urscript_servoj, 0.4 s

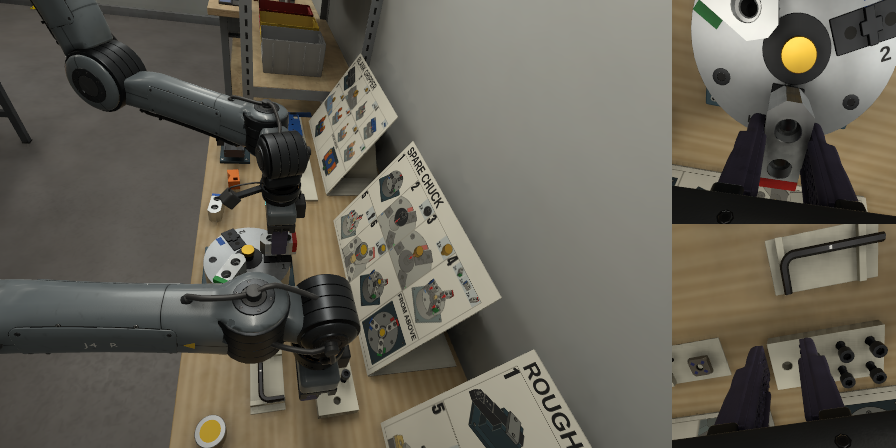R joints 6 0 -1 83 -2 -89 0, 470 -238 112, 0 0 -100, -5 100 0, 27. L joints 12 -5 -19 78 -51 -92 75, 427 32 135, 0 0 -100, -6 100 0, 31. Torso joints 699. Base. Camera 404 -433 663, 20 68 -70, 98 -13 15
servoj([0.1132, -0.0008, -0.0129, 1.4403, -0.0350, -1.5542, 0.0011]) # right
rq_move(183) # right
servoj([0.2023, -0.0958, -0.3379, 1.3646, -0.8987, -1.5986, 1.3127]) # left
rq_move(171) # left
set_torso([0.699])
set_base([0.000, 0.000, 0.0000])

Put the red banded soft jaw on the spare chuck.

servoj([0.1135, -0.0014, -0.0119, 1.4397, -0.0354, -1.5543, 0.0004]) # right
servoj([0.2116, -0.0910, -0.3513, 1.3488, -0.8975, -1.5849, 1.3063]) # left
rq_move(254) # left
set_base([0.000, 0.000, 0.0003])
